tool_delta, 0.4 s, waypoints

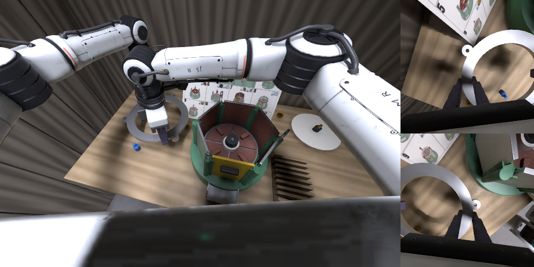R -132 408 260, -6 100 -3, 36 0 -93, 29. L -206 412 458, -6 100 -3, 36 0 -93, 29. Base. Head -3 56. Camera 524, 0 83 56, 100 0 0

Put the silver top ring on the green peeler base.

R500500495500501500471 L500500495501501501471 E500500
